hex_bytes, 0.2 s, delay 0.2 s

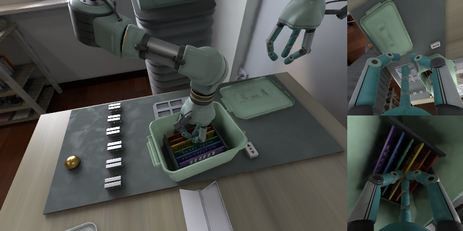R 28 465 301, -14 98 -13, -37 7 93, 7, tips 0 -14 146, 9 6 145, -8 6 145. L 296 293 452, 0 100 0, 35 0 -94, 23, tips 0 20 146, 17 -10 146, -17 -10 146. Base. Camera 554, -5 76 64, 100 7 0

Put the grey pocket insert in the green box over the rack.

800800800800800800E268007F47FF82481680C7EC80B806800800800800800800D5C800800800800800800800800800800800800
